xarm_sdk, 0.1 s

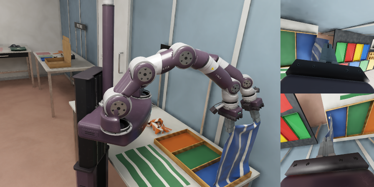R 539 53 391, 19 9 -98, -71 70 -7, 2. L 694 226 386, 45 2 -89, 64 -70 31, 3. Base. Camera 334 -910 885, -22 91 -36, 96 26 6
right.set_servo_cartesian([538.8, 52.6, 391.4, -176.0, 11.4, -133.8])
right.set_gripper_position(18)
left.set_servo_cartesian([694.3, 225.8, 386.2, 160.7, -19.3, 49.3])
left.set_gripper_position(23)
base.move(0.0, 0.0, 0.0)

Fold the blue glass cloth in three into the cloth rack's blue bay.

right.set_servo_cartesian([531.0, 58.2, 389.5, -176.0, 11.3, -133.9])
right.set_gripper_position(33)
left.set_servo_cartesian([689.7, 233.2, 383.9, 161.3, -19.8, 49.1])
left.set_gripper_position(26)
base.move(-0.2, 0.0, 0.0)
